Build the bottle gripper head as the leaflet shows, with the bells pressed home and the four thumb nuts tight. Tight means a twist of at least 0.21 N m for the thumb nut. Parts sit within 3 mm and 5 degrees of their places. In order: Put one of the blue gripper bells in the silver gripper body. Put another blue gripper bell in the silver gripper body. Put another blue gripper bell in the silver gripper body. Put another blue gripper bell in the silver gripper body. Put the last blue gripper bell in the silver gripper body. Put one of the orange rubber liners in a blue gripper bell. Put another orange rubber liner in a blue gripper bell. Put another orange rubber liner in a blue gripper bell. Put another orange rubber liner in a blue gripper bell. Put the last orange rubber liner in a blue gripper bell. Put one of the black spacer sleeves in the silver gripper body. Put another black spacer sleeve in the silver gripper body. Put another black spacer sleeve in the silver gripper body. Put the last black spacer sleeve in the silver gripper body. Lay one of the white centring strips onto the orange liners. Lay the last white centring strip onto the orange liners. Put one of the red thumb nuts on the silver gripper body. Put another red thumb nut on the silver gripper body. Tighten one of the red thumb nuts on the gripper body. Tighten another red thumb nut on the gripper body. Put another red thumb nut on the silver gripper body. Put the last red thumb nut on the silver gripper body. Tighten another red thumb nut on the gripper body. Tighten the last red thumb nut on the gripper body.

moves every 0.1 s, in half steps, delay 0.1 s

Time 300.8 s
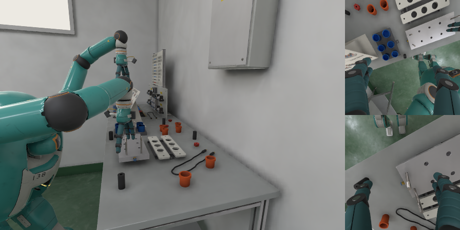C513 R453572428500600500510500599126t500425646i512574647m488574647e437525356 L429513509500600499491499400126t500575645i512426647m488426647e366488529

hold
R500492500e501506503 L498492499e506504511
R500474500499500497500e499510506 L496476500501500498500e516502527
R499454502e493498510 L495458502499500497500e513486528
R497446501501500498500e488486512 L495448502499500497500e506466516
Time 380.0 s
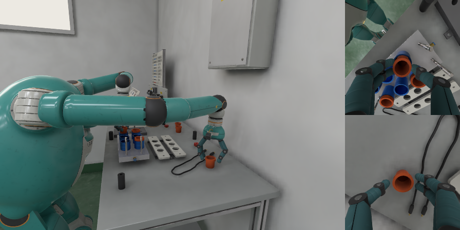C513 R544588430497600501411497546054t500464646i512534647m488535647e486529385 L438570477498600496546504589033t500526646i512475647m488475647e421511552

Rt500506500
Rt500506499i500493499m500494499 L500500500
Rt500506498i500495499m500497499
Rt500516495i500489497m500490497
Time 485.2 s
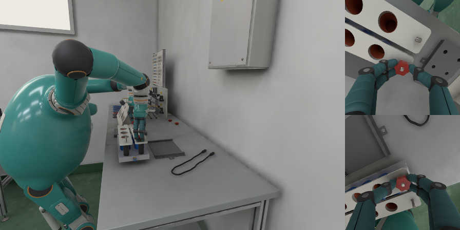C513 R468568436500600500493500400021t500480645i512518646m488518646e437494370 L448567497500600500432500573021t500520645i512482646m488482646e408521559

L500500500500500500500
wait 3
Rt500515494i500488496m500488496 L499500498t500484494i500511496m500511496
Rt500506498i500495499m500495499 Lt500493498i500505499m500505499
Rt500499500i500501500m500501500 L501498497t500501500i500499500m500499500
R499500498500492500500t500498500i500502500m500502500 L499498498500492500500t500502500i500498500m500498500
R499500498502454499500t500497500i500503500m500503500 L499500498500454500500t500502500i500497500m500497500
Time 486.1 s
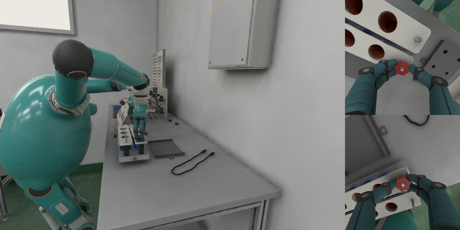C513 R468568436500600500494500400023t500479645i512519646m488519646e437494370 L448567497500600500432500573023t500521646i512481646m488481646e408521559

R500500500502414499500t500497500i500504500m500504500 L499500498500414500500t500503500i500496500m500496500
R500500500499398498500t500495500i500506500m500505500 L500500500499396498500t500505500i500494500m500494500
R500500500499394498500m500505500 L500500500499394498500
R500500500500392500500 L500500500497392499500
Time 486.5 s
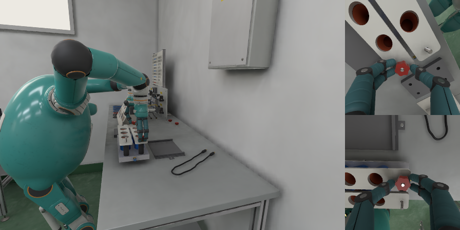C513 R468568436500600500546500411031t500475645i512523647m488523646e437494370 L448567497500600501404500527031t500525646i512477646m488477647e408520558

R499500498500392500500 L500500500498392501500
R499500498500392500500e503508497 L500500500500392500500
R500500500500392500500 L500500500500392500500
R500500500500394500500 L500500500499394498500
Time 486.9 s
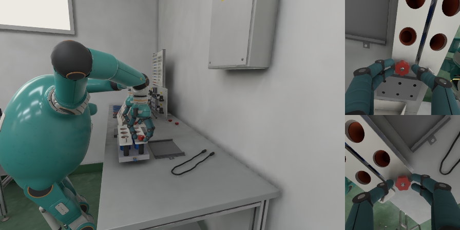C513 R468568436500600500599500483037t500472645i512526647m488526647e437495369 L448567497500600500420500440037t500528646i512474646m488474647e408519558

R499500498500394500500 L500502500499392498500
R500500500500394500500 L500500500500394500500
R502500499500394500500 L500500500500394500500
R502500499500392500500 L502500499499392498500
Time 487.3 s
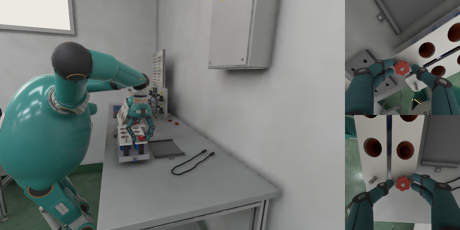C513 R468568436500600500580500560037t500472645i512526647m488527647e437496369 L448567497500600500489500401037t500528646i512474646m488474647e408518559

R500500500500392500500e501508497 L502500499499392498500
R500500500499392498500 L500500500500392500500
R502500499499394498500 L500500500500394500500
R502498499500394500500 L501498502499394498500
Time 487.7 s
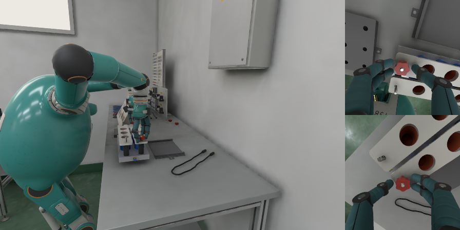C513 R468568435500600500520500598038t500472645i512526647m488527647e438497369 L448567497500600500558500418037t500528646i512474646m488474647e408517559

R500500500500394500500 L501500502499394498500
R500500500500394500500 L501500502498394501500
R501500502500394500500 L500500500498394501500
R501500502500392500500e505510498 L500500500500392500500
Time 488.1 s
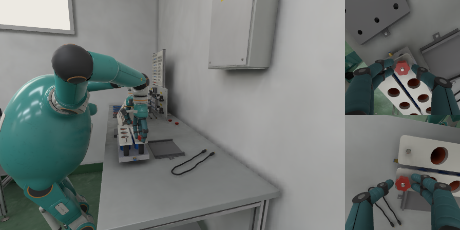C513 R468568435500600500443500582038t500472645i512526647m488527647e438497368 L448567497500600500599500485037t500528646i512474646m488474647e407515559

R500500500500392500500 L500500500500392500500
R500500500500392500500 L500500500499392498500
R500500500500394500500 L499500503499392498500
R500500500500394500500 L499498503500394500500
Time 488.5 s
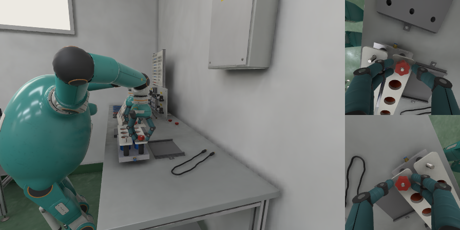C513 R468568435500600500400500504038t500472645i512526647m488527647e438498368 L448567497500600500571500570037t500528646i512474646m488474647e407513559

R500500500499394498500 L500500500500394500500
R501500502499392498500 L499500498500392500500
R499500503500400500500t500504500i500496500m500496500 L500500500499400498500t500495500i500504500m500504500
R500500500500438500500t500511500i500489500m500489500 L501500502499438498500t500489500i500511500m500511500
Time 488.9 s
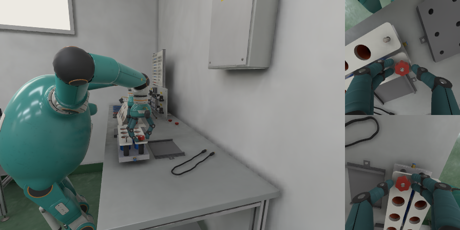C513 R468568436500600500421500438038t500472645i512526647m488527647e438498368 L448567497500600500508500600037t500528646i512474646m488474647e407511559

Rt500505499i500497499m500497499 Lt500494498i500503499m500504499
Rt500502500i500498500m500498500 Lt500497500i500502500m500502500
R500500500500500500500t500502500i500499500m500498500 L499500498498500501500t500496499i500502500m500502500
Rt500510497i500492498m500492498 Lt500489497i500508498m500508498
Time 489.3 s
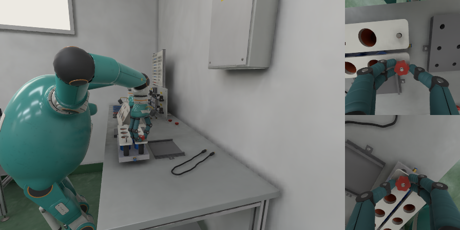C513 R468568436500600500441500419027t500478645i512521646m488521646e438498368 L448567497500600500481500598026t500522646i512479646m488479646e406510559

R500500500500508500500t500516494i500487496m500487496 L500500500500508500500t500482493i500513496m500513496
R499500498501546502500t500516494e501506497 L500500500500546500500t500480492i500514495m500514495
R499500498501584502500m500488496 L499500498500584500500
R500500500500604500500 L501500497503604501500m500514495
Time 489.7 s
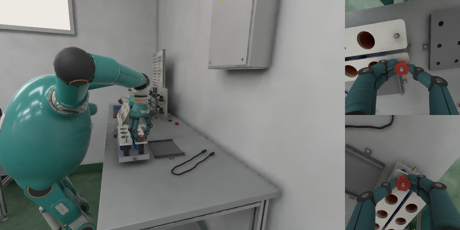C513 R468568436500600500430500428022t500480645i512518646m488519646e439499368 L448567497500600500495500600021t500519645i512481646m488481646e406510559

R500500500500606500500 L499498498503608501500
R499500498500608500500 L499498498500608500500
R500500500500608500500 L499500498500608500500
R498500501500608500500t500517493i500488496m500487495 L499498498501608502500
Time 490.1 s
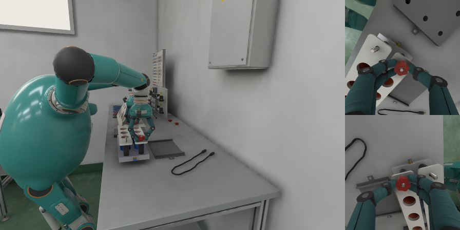C513 R468568435500600500400500500022t500480645i512518646m488519646e438498368 L448567497500600500568500573021t500519645i512481646m488481646e407513559

R500500500500608500500 L499498498503608501500
R500500500500608500500 L497500499500608500500
R500500500500606500500e499502498 L497500499500606500500
R500500500500608500500 L497498499500608500500
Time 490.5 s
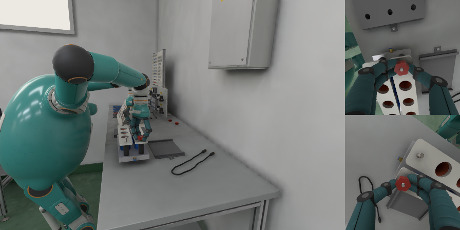C513 R468569435500600500431500573021t500480645i512518646m488519646e438497368 L448567497500600500600500501021t500519645i512481646m488481646e407515559

R500500500500608500500 L497498499503610501500
R500500500500608500500 L497500499503608501500
R500500500500608500500 L498500501500606500500
R500500500500608500500 L498498501500608500500
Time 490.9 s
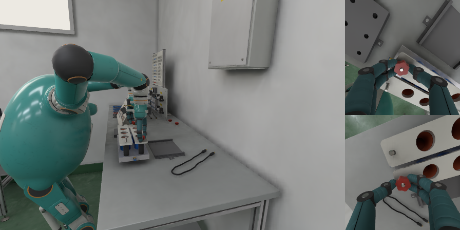C513 R468569435500600500506500600021t500480645i512518646m488519646e438496369 L448567496500600500569500427021t500519645i512481646m488481646e408516558

R501500502500606500500e500502500 L498498501501606502500
R500500500500606500500 L498500501501606502500
R500500500500608500500 L498498501500608500500
R500500500500608500500 L498498501502608499500
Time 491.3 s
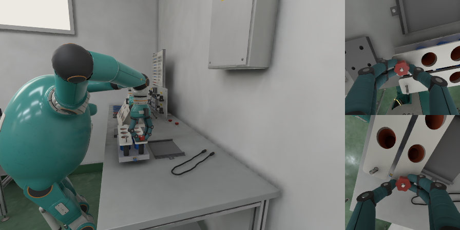C513 R468569435500600500577500564021t500480645i512518646m488519646e437496369 L448567496499600500494500400021t500519645i512481646m488481646e408518559

R502500499500606500500 L499500503502606499500
R502500499500608500500e502500499 L501500502501608502500
R502500499500608500500 L501498502501608502500
R502500499500608500500 L501498502500608500500
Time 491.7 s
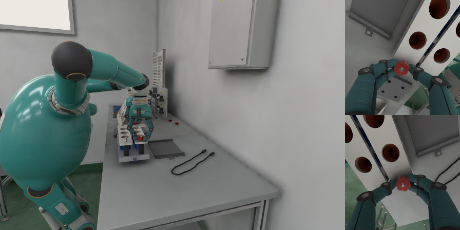C513 R468569436500600500599500488021t500480645i512518646m488519646e437495369 L448567497500600500423500436021t500519645i512481646m488481646e408519559

R502500499500608500500 L501500502500606500500
R502500499500608500500 L500498500500606500500
R502500499501608502500 L502498499500608500500e501510497
R501500497501606502500 L502500499501608502500
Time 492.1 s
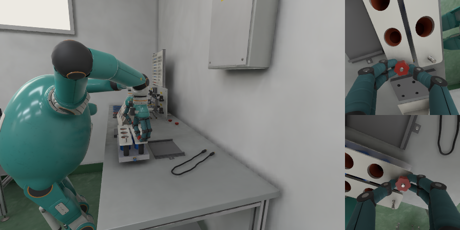C513 R468569436500600500550500413021t500480645i512518646m488519646e437494370 L448567497500600500403500522021t500519645i512481646m488481646e408521559

R499500498500600500500 L502500499502600499500
R499500498498562501500e502504499 L502498499500562500500
R499500498500522500500 L501498497500522500500
hold
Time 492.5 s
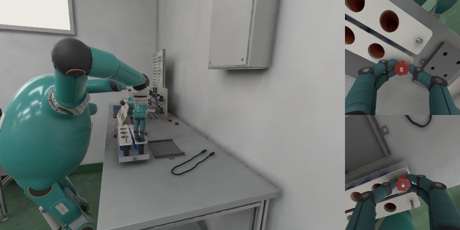C513 R468569436500600500495500400021t500480645i512518646m488519646e437493370 L448567497500600500430500572021t500519645i512481646m488481646e408521559

hold
Rt500513495i500491497m500490497 Lt500486495i500510497m500510497
Rt500505499i500497499m500497499 Lt500495498i500503499m500503499
Rt500499500i500501500m500501500 Lt500501500i500499500m500499500
R500500500498492501500t500498500i500502500m500502500 L499498498500492500500t500502500i500498500m500498500
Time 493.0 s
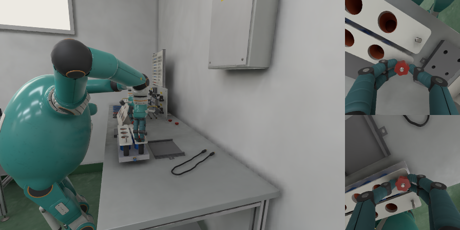C513 R468569436500600500493500400023t500479645i512518646m488519646e437494370 L448567497500600500432500573023t500521646i512481646m488481646e408521559

R500500500498454501500t500497500i500503500m500503500 L499500498500456500500t500502500i500497500m500497500
R500500500500416500500t500497500i500504500m500504500 L500500500500420500500t500503500i500495500m500496500
R498500501500400500500t500495500i500506500m500505500 L500500500500404500500t500505499i500495500m500495500
R498500501500394500500 L498500501499400498500t500505499
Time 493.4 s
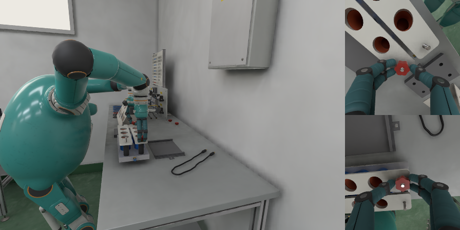C513 R468569436500600500536500407030t500475645i512522646m488523646e437494370 L448567497500600500408500540030t500524646i512477646m488477646e408521559

R500500500500394500500 L500500500499400498500t500503500m500497500
R500500500500394500500 L500500500500402500500i500499500
R499500498500394500500e500508496 L499500498498402501500
R499500498500394500500 L499500498499402498500
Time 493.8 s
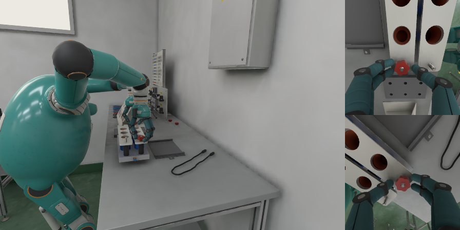C513 R468569436500600500592500461037t500472645i512526646m488526646e437494370 L448567497500600500406500466037t500528645i512474646m488474647e408520559

R500500500500394500500 L500500500499400498500
R500500500500396500500m500501500 L502500499500400500500
R502500499500394500500 L502500499500400500500
R501500497500396500500 L500500500499402498500
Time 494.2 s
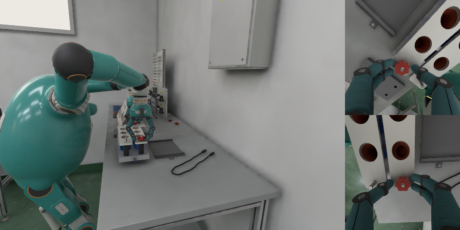C513 R468569436500600500592500539037t500472645i512526646m488526646e438496369 L448567497500600500456500410037t500528646i512474646m488474647e408519559

R501500497500396500500 L500500500499402498500
R500498500500394500500 L500500500500402500500
R501498502500394500500e503510497 L500500500500400500500
R500500500500396500500 L500500500499402498500
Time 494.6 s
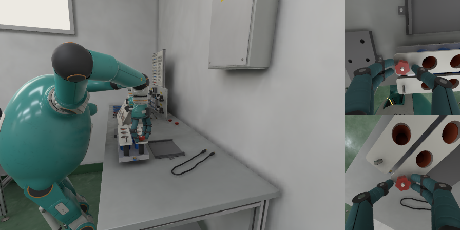C513 R468568435500600500526500596037t500472645i512526646m488527646e438496369 L448567497500600500538500407037t500528646i512474646m488474647e408518559

R500502500500394500500 L501500502499402498500
R502500499500394500500 L501498502497400499500
R503500501500396500500 L501500502498400501500
R501500502500394500500 L500500500500402500500
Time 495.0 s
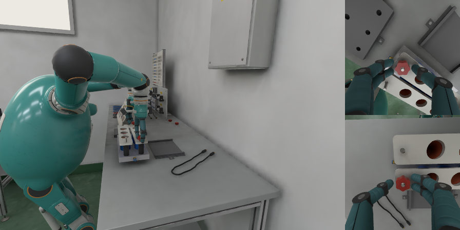C513 R468569435500600500457500590037t500472645i512526646m488527646e438497368 L448567497500600499587500450037t500528646i512474646m488474647e408517559

R500500500500396500500 L502500499500402500500
R500500500500396500500 L500500500500400500500
R500500500502396499500 L501500502500402500500
R500500500502394499500e501506497 L501500502499408498500
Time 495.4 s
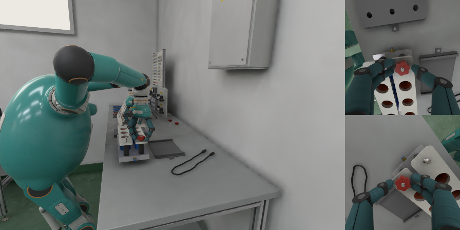C513 R468569436500600500406500533037t500472645i512526646m488527646e438497369 L448567497500600500597500523037t500528646i512474646m488474647e407515559

R500500500499394498500 L500500500499442498500
R501500502499400498500t500504500i500497500m500497500 L499500498500480500500t500496500i500503500m500504500
R498502501500438500500t500512500i500489500m500489500 Lt500488500i500511500m500512500
Rt500512500 Lt500491500i500508500m500508500
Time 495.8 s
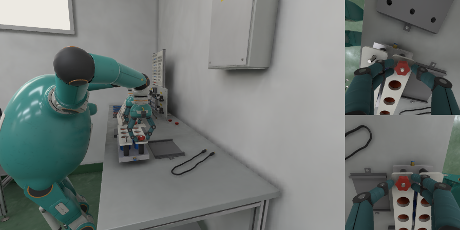C513 R468569436500600500408500460034t500474645i512525646m488525646e439498368 L448567497500600500583500555034t500526646i512476646m488475647e407514559

R500500500500498500500t500502499i500499500m500499500 Lt500492498i500506499m500506499
R500500500t500505498i500498499m500498499 Lt500484493i500510496m500511495
Rt500510497i500493498m500494498 L500500500t500474486i500518492m500519491
R500500500500508500500i500492498m500492498 L498498501500508500500t500473486i500519492m500520491
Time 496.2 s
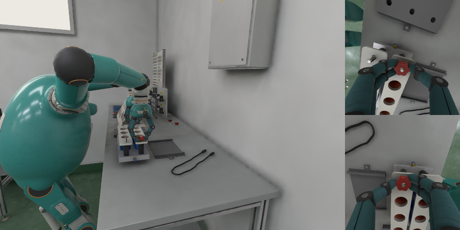C513 R468569436500600500410500457024t500479645i512520646m488521646e438498368 L448567497500600500584500555022t500520645i512481646m488481646e407514559

R499500498500544500500t500510497i500492498m500492498 L497498499500542500500t500472486i500521491m500522491
R499500498500586500500t500510497i500491498m500491498 L499498498500580500500i500521492
R497500499500604500500t500511496 L499498498501598502500
R497500499500608500500t500512495i500490497m500490497e500502500 L497498499501602502500
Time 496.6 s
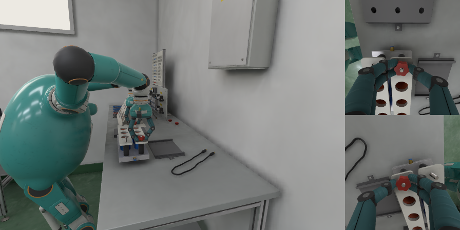C513 R468569436500600500400500500022t500480646i512519647m488520646e438498368 L448568497500600500598500517021t500519645i512482646m488481646e407515559

R500500500501608502500t500513495 L497498499500602500500
R498500501501608502500t500514495i500490497m500490497 L497498499500602500500
R498500501500608500500t500515494i500489496m500489496 L497498499500602500500
R498500501500608500500 L497498499500602500500
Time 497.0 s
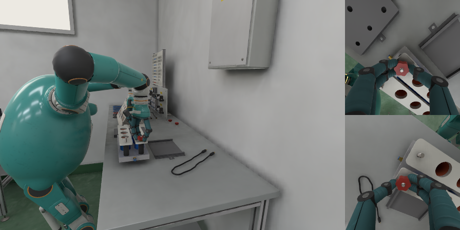C513 R468569435500600500431500573022t500480645i512519646m488519646e438497368 L448568497500600500583500444021t500519645i512482646m488482646e407516559

R498500501500608500500t500517494i500488496m500488496 L496498500500602500500
R498500501500610500500e500502500 L496498500500602500500
R498500501500608500500t500518493i500487496m500487496 L496498502501602502500
R501500502500608500500t500519492i500486495m500486495 L496498502503602501500
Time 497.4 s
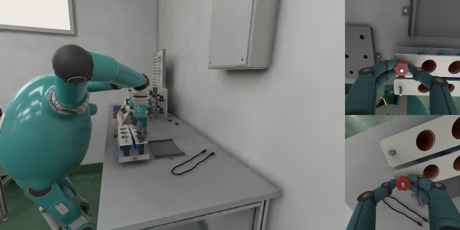C513 R468569435500600500507500600022t500480646i512518646m488519646e438497368 L448568497500600499521500402021t500519645i512482646m488482646e408518559

R501500502500608500500 L496498502502600499500
R497500503500610500500t500522490i500484494 L496498502500602500500
R491500509503610501500t500524490i500482494m500490496 L496498502501602502500
R487502515505604502500 L496498502500596500500
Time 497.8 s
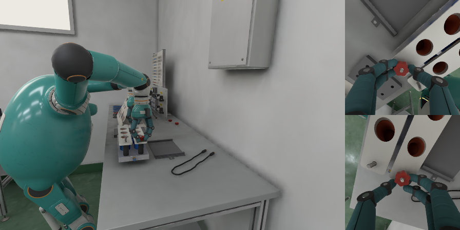C513 R470569432501600498583500556016t500480646i512520646m488506642e437495369 L448568496500600501439501420021t500519644i512482646m488481646e408519559

R496498511500468500500t500525489i500481493m500497499 L497500503497470499500
Rt500523489i500481493m500497499
R495498513t500518491i500478492m500496499
hold
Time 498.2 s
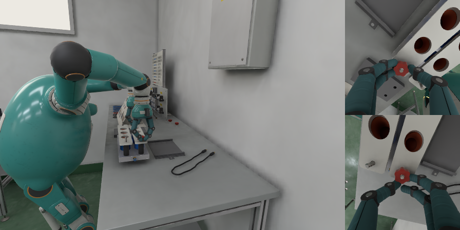C513 R471569432503600497574500567005t500489643i512519646m488502640e436495369 L448568497500600500450500414020t500519644i512482646m488481646e408519559

Rt500519490i500477492m500497499
R497498503500500500500t500514493i500481494m500502501 Lt500474487i500522490m500523490
Rt500508496i500486496m500506503
Rt500504498i500488497m500508504
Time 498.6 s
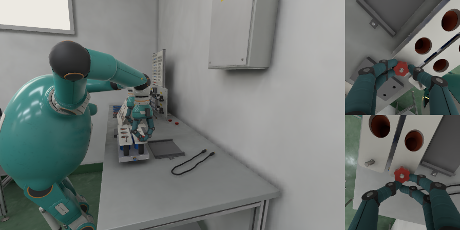C513 R471569432503600498575499566001t500492642i512518647m488502641e436495369 L448568497500600500450500413020t500519644i512482646m488481646e408519559

hold
R498500501500500500500t500506498i500487496m500501501
hold
hold
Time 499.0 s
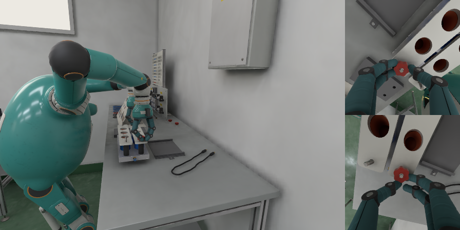C513 R471568432504600498575499566005t500490643i512518647m488507644e436495369 L448568497500600500450500413020t500519644i512482646m488481646e408519559

hold
R498500501500500500500
hold
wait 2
R492498506499498503500t500506497i500487496m500499500
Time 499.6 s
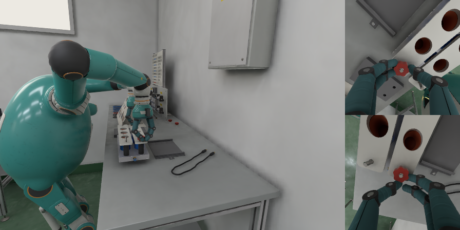C513 R471569432504600498576499565003t500491643i512517647m488506643e436494369 L448568497500600500450500413020t500519644i512482646m488481646e408519559

R485498511500496504500t500503499i500491497m500502501
R485500511t500492501i500500499m500511502
R485500511502496504500t500482502i500508499m500520503
Rt500481502i500510499m500519502
